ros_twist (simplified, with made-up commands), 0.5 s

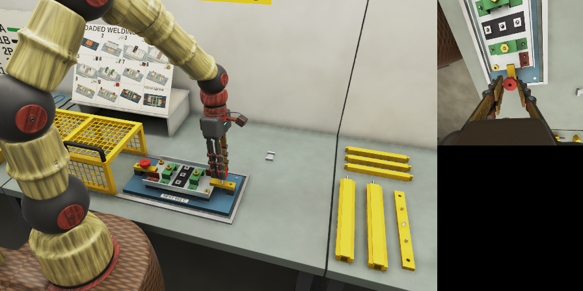R 401 -254 925, -17 -12 -98, 97 -20 -14, 33. Camera -364 -461 1603, 77 22 -60, 25 -97 -2

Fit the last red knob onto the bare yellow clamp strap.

twist: {linear: {x: 0.001, y: 0.000, z: -0.039}, angular: {x: 0.00, y: 0.00, z: 0.00}}
gripper: {position: 0.024}
